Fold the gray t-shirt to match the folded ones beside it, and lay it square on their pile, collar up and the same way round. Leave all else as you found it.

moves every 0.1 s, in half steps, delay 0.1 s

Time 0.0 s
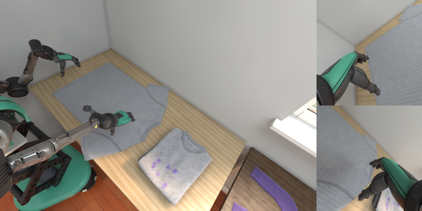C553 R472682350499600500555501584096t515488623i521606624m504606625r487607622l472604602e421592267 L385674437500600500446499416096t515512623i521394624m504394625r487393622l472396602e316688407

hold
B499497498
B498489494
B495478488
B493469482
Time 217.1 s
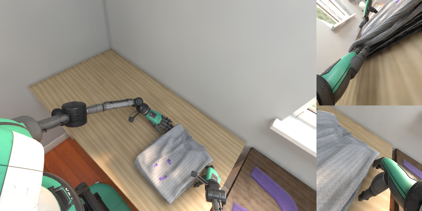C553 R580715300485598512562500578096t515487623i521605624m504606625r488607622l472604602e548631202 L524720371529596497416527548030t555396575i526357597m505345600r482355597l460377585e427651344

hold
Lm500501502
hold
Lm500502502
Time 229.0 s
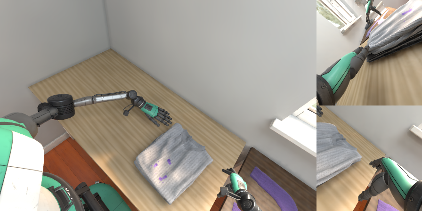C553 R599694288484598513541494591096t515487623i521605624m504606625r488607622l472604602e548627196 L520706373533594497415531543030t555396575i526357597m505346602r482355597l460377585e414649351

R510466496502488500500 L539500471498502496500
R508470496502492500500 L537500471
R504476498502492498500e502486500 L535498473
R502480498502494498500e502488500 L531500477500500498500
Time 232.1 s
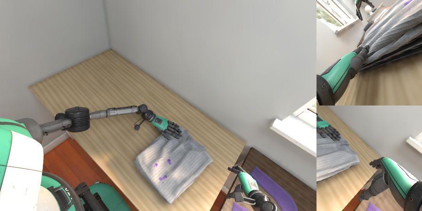C553 R601685287484598513530492595096t515487623i521605624m504606625r488607622l472604602e548625197 L535720361537593495417535543029t556396574i526357597m505346602r482354597l460377585e430654340

Lt500500501
Lt499500501
Lt497499501r500501500
hold
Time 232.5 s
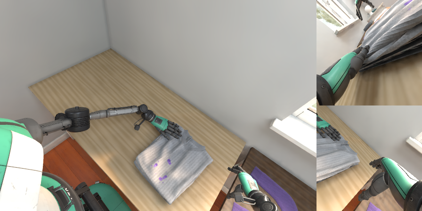C553 R601685287484598513530492595096t515487623i521605624m504606625r488607622l472604602e548625197 L535720361537593495417535543029t555396574i526357597m505346602r482355597l460377585e430654340

Lr500500499
Lt498500500r500501499
Lt499500500r501500499
Lr501500498
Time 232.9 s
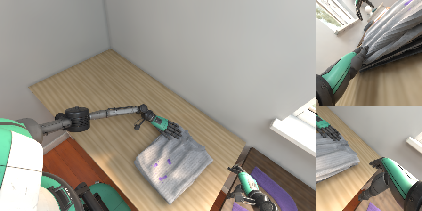C553 R601685287484598513530492595096t515487623i521605624m504606625r488607622l472604602e548625197 L535719361537593495417535543029t552395574i526357597m505346602r482357601l460377585e430654340

Lr501500497
hold
Lr500497493
L500500500r499496493
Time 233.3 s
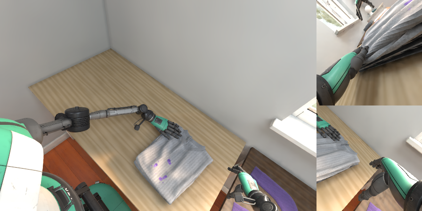C553 R601685287484598513530492595096t515487623i521605624m504606625r488607622l472604602e548625197 L535720361537593495417535543029t552395574i526357597m505346602r483355595l460377585e430654340

Lt499500500r499496496
hold
Lr500499500
Lt499500500r500501503
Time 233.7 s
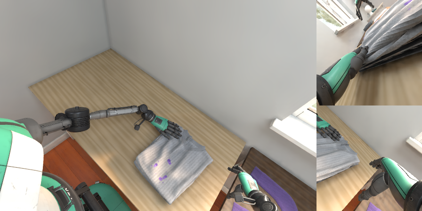C553 R601685287484598513530492595096t515487623i521605624m504606625r488607622l472604602e548625197 L535720361536593495417535543028t552395574i526357597m505346602r482352592l460377585e430654340

Lr500502504
Lr500503505
Lt499499500
hold
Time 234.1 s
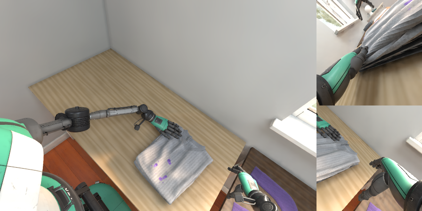C553 R601685287484598513530492595096t515487623i521605624m504606625r488607622l472604602e548625197 L535720361536593495417535543028t551395574i526357597m505346602r482354597l460377585e430654340

hold
Lt500501500
Lt501501500
hold
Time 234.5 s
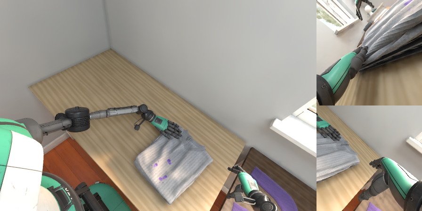C553 R601685287484598513530492595096t515487623i521605624m504606625r488607622l472604602e548625197 L535720361537593495417535543028t551395574i526357597m505346602r482355597l460377585e430654340

Lt499500500
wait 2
Lt499499501
hold
Lt500500501r500501500
hold
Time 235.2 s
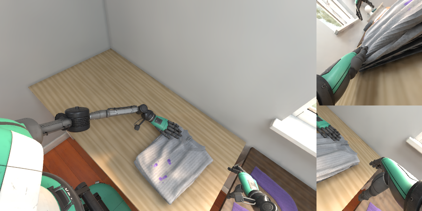C553 R601685287484598513530492595096t515487623i521605624m504606625r488607622l472604602e548625197 L535720361537593495417535543028t550394575i526357597m505346602r482355597l460377585e430654340

Lt502501500
hold
Lt503501499
L500502500t503501499
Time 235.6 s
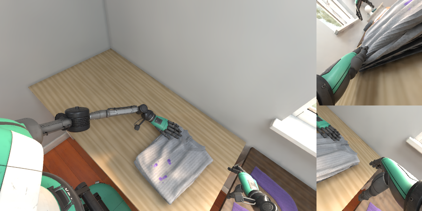C553 R601685287484598513530492595096t515487623i521605624m504606625r488607622l472604602e548625197 L535720361537593495417535543028t552395575i526357597m505346602r482356597l460377585e430654340

hold
L500506500
L498508500t499500500r500500501
L498508500t498499500
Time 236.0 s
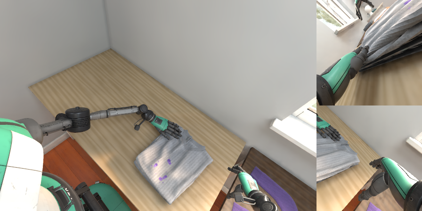C553 R601685287484598513530492595096t515487623i521605624m504606625r488607622l472604602e548625197 L535721361537593494417535543029t553396574i526357596m505346601r482355596l460377585e431654339

L498506500t497499500
L500506500
Lt499500501m500501501
Li501500501
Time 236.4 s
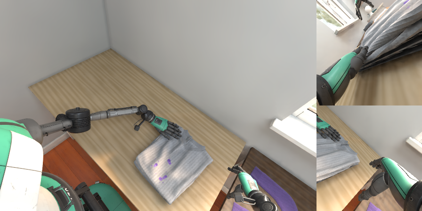C553 R601685287484598513530492595096t515487623i521605624m504606625r488607622l472604602e548625197 L535721361537593494417536543028t551395574i526356596m505346601r482354596l460377585e432655339

hold
L498502502r501502502
L498498500i500502502r501502503
L498492500
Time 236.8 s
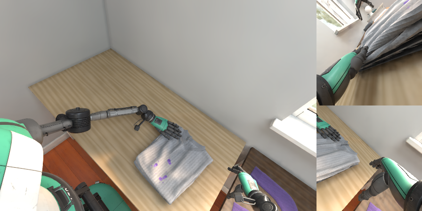C553 R601685287484598513530492595096t515487623i521605624m504606625r488607622l472604602e548625197 L535720361537593494417536543028t551395574i527356597m505346602r483355597l460377585e431655339

L500486500
L500478500t502500500i501500500
L500472500t504501500i500500499
L498464502500500502500r500500499e481484524
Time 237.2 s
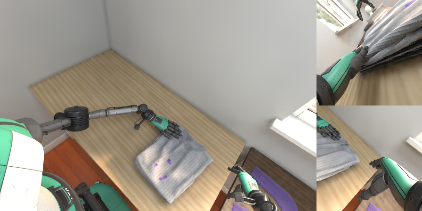C553 R601685287484598513530492595096t515487623i521605624m504606625r488607622l472604602e548625197 L535717361536593495417535543028t553395575i527357598m505347602r483356599l460377585e428654341

L498460500e479480526
L498458500502500502500r499499498e479482526
L496458500502500504500i500499500
L494462502502498504500
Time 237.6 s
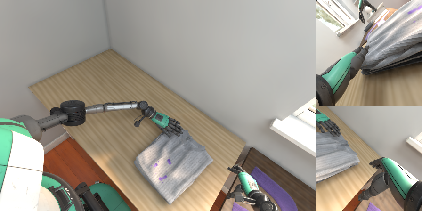C553 R601685287484598513530492595096t515487623i521605624m504606625r488607622l472604602e548625197 L534707361534594496416532544029t555396575i527356596m505347602r482356598l460377585e424650346

L494466502500498504500
L496474500
L496478500500500502500
L496484500502498502500
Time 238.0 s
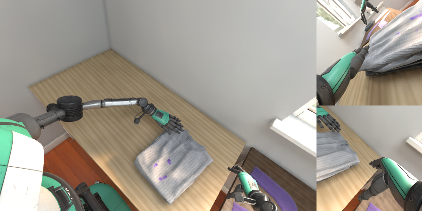C553 R601685287484598513530492595096t515487623i521605624m504606625r488607622l472604602e548625197 L533702362532595497415530543029t555396575i527356597m505347602r482355598l460377585e421647349

L498488500
hold
hold
hold
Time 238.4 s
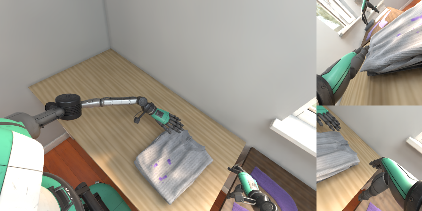C553 R601685287484598513530492595096t515487623i521605624m504606625r488607622l472604602e548625197 L533701362532595498415530543029t555396575i527356597m505347602r482355598l460377585e420647350

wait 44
L498498500
R498498500 L496494498500500502500
R496496500 L494488498500498502500
R496494500498502500500 L494482498500496502500
R496494498 L492480498500496504500
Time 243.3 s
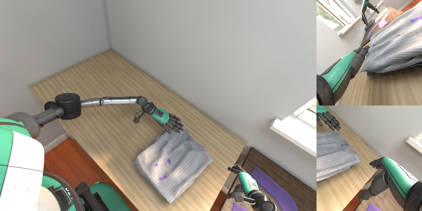C553 R601684287484598513531493595096t515487623i521605624m504606625r488607622l472604602e548625196 L532699361531595498414529541029t555396575i527356597m505347602r482355598l460377585e419645351

R494492500498502498500 L490474496500494504500
R494490500 L488470494500494504500
R492488500498502498500 L482464494502492506500
R490486498496502498500 L480458494500490508500
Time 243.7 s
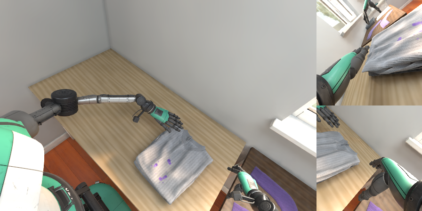C553 R600683287485598512531493595096t515487623i521605624m504606625r488607622l472604602e548623195 L530695360528596499411526538029t555396575i527356597m505347602r482355598l460377585e415641354

R488484498494502496500 L478452493500486510500e473458521
R486484500494504496500 L476450491500484510500e473454521
R486482500496504496500 L472452491500482512500e472454519
R486480498494504496500 L468458491498480512500
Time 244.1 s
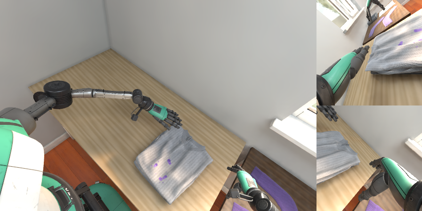C553 R598680287488599509534496594096t515487623i521605624m504606625r488607622l472604602e548621192 L525685359521598503406520529029t555396575i527356597m505347602r482355598l460377585e409633358

R484476498494504496500 L468458493498478514500
R482476498494504496500 L468458491498478514500
R484476498494504496500 L468458491496476514500
R484478498492504496500 L466462493496476514500
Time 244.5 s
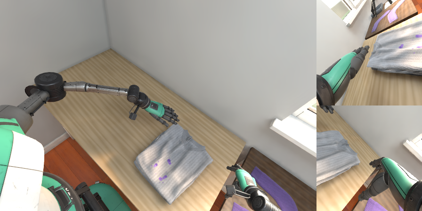C553 R595675286491599505536498593096t515487623i521605624m504606625r488607622l472604602e547619189 L518677358512599504402511514029t555396575i527356597m505347602r482355598l460377585e404626360

R484478498492504496500 L468464493496476514500
R484478500494504496500 L470470493496476514500
R484480500494504496500 L472476495496476514500
R486482500494502496500 L474480495496478512500
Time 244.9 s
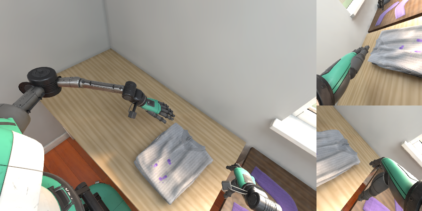C553 R592671286494600501539502592096t515487623i521605624m504606625r488607622l472604602e547617188 L511670357502600503400502495029t555396575i527356597m505347602r482355598l460377585e401622361

R488484500494502496500 L478484495496482510500
R490486500496502498500 L482488498498484510500
R490488500496502498500 L484492500498486508500
R494490498 L486496498498488506500
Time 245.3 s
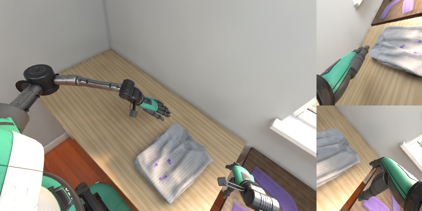C553 R589668286497600497541504591096t515487623i521605624m504606625r488607622l472604602e547616188 L506667356495600500402495482029t555396575i527356597m505347602r482355598l460377585e400620362

R494492498 L488498500498490506500
R494492500498502500500 L492498500498492506500
R496494500 L494498500498494504500e502492500
R498496500 L494498500498494502500
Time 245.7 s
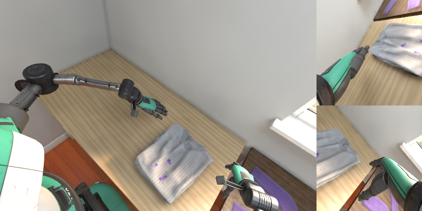C553 R588666285497600496542505591096t515487623i521605624m504606625r488607622l472604602e547616187 L504667356491600498403491476029t555396575i527356597m505347602r482355598l460377585e400619362

R498498500500500498500
hold
L500500498
hold
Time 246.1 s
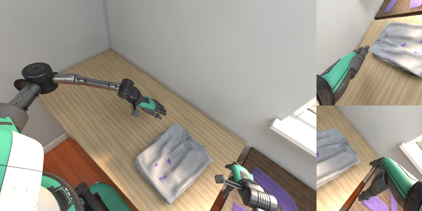C553 R588666285498600496542505591096t515487623i521605624m504606625r488607622l472604602e547615187 L503667355490599497404490474029t555396575i527356597m505347602r482355598l460377585e400619362

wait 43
Lt502501500i500501501
Lt516514508i498508508m500504504r501501501
Lt523542526i496520518m500516514r502508508l501502503
Lt507571542i495529522m499529518r503520517l504505506
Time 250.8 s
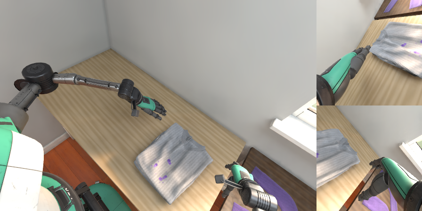C553 R588666285498600496542505591096t515487623i521605624m504606625r488607622l472604602e547615187 L503667355490600497404490474041t574419589i524369609m505356611r483360602l461378586e400619362

Lt467590543i496528518m499532516r504528519l508511512
Lt445578526m500530510l510516514
Lt450549509i499510505m500519505r502517508
Lt473524498r501511504l504508506
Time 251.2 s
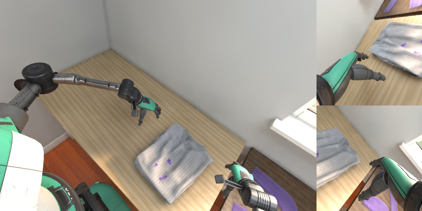C553 R588666285498600496542505591096t515487623i521605624m504606625r488607622l472604602e547615187 L503667355490600497404490474096t523505625i521392623m504391625r487387620l471394601e400619362

Lt491511497m500504501
Lt494505498l501501501
Lt496502499
hold
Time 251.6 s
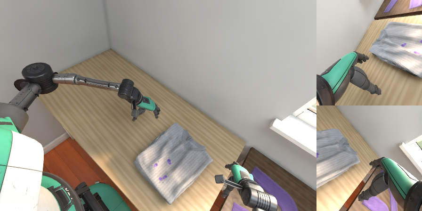C553 R588666285498600496542505591096t515487623i521605624m504606625r488607622l472604602e547615187 L503667355490600497404490474096t516512623i521394624m504393625r487393621l472395602e400619362

hold
hold
hold
hold
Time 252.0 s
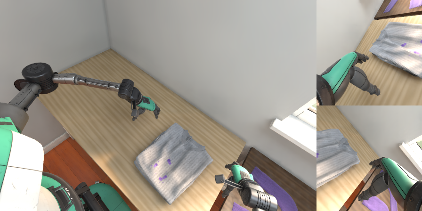C553 R588666285498600496542505591096t515487623i521605624m504606625r488607622l472604602e547615187 L503667355490600497404490474096t515512623i521394624m504393625r487393621l472395602e400619362

hold
hold
hold
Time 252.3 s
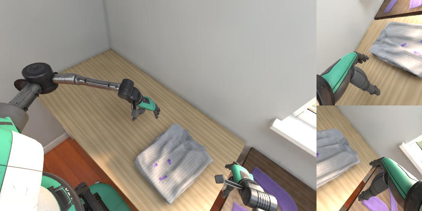C553 R588666285498600496542505591096t515487623i521605624m504606625r488607622l472604602e547615187 L503667355490600497404490474096t515512623i521394624m504393625r487393621l472395602e400619362

hold
hold
hold
hold
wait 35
done
